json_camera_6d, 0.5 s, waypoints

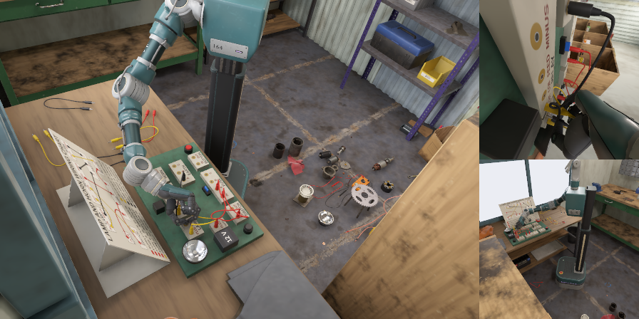R -155 197 1075, 30 94 -15, 90 -23 36, 0, tips 17 36 105, 20 57 108, 7 45 63, -10 43 56, -22 41 51. Base. Camera 1791, 14 -66 -74
{"arm": {"position": [-0.155, 0.197, 1.075], "rotation": [-0.302, 0.241, 0.922, 0.905, -0.233, 0.357], "gripper": 0.000, "thumb": [0.017, 0.036, 0.105], "index": [0.020, 0.057, 0.108], "middle": [0.007, 0.045, 0.063], "ring": [-0.010, 0.043, 0.056], "little": [-0.022, 0.041, 0.051]}, "base": [0.000, 0.000, 0.000]}

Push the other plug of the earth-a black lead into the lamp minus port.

{"arm": {"position": [-0.156, 0.196, 1.077], "rotation": [-0.301, 0.242, 0.923, 0.905, -0.234, 0.356], "gripper": 0.000, "thumb": [0.019, 0.044, 0.101], "index": [0.021, 0.048, 0.102], "middle": [0.007, 0.045, 0.064], "ring": [-0.010, 0.043, 0.056], "little": [-0.021, 0.041, 0.051]}, "base": [0.000, 0.000, 0.000]}
